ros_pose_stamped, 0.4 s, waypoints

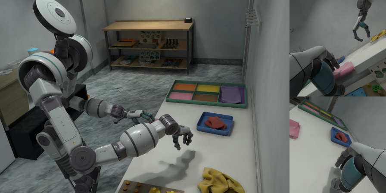R 739 -76 78, 5 7 -100, 57 82 8, 41, tips 21 27 153, 30 88 154, 6 88 155. L 482 204 7, 70 -7 -71, -70 8 -71, 57, tips 21 -19 153, 30 -97 155, 5 -97 155. Base. Camera 842 -1306 1024, -21 87 -45, 98 20 -7
right_pose: {position: {x: 0.7389, y: -0.0756, z: 0.0779}, orientation: {x: 0.301, y: 0.953, z: 0.040, w: 0.014}}
right_gripper: {position: 0.0406}
right_thumb: {thumb_x: 0.0214, thumb_y: 0.0272, thumb_z: 0.1529}
right_index: {index_x: 0.0296, index_y: 0.0882, index_z: 0.1545}
right_middle: {middle_x: 0.0058, middle_y: 0.0883, middle_z: 0.1547}
left_pose: {position: {x: 0.4818, y: 0.2040, z: 0.0072}, orientation: {x: -0.617, y: 0.687, z: -0.284, w: 0.256}}
left_gripper: {position: 0.0571}
left_thumb: {thumb_x: 0.0208, thumb_y: -0.0193, thumb_z: 0.1531}
left_index: {index_x: 0.0300, index_y: -0.0969, index_z: 0.1549}
left_middle: {middle_x: 0.0055, middle_y: -0.0968, middle_z: 0.1548}
base: {forward: 0.0000, left: 0.0000, turn_left: 0.000}

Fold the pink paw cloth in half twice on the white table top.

right_pose: {position: {x: 0.7390, y: -0.0755, z: 0.0780}, orientation: {x: 0.302, y: 0.953, z: 0.034, w: 0.013}}
right_gripper: {position: 0.0409}
right_thumb: {thumb_x: 0.0213, thumb_y: 0.0279, thumb_z: 0.1527}
right_index: {index_x: 0.0297, index_y: 0.0880, index_z: 0.1554}
right_middle: {middle_x: 0.0058, middle_y: 0.0881, middle_z: 0.1545}
left_pose: {position: {x: 0.4871, y: 0.2032, z: 0.0094}, orientation: {x: -0.619, y: 0.687, z: -0.283, w: 0.254}}
left_gripper: {position: 0.0496}
left_thumb: {thumb_x: 0.0213, thumb_y: -0.0213, thumb_z: 0.1531}
left_index: {index_x: 0.0300, index_y: -0.0939, index_z: 0.1549}
left_middle: {middle_x: 0.0055, middle_y: -0.0939, middle_z: 0.1548}
base: {forward: 0.0000, left: -0.0001, turn_left: 0.000}
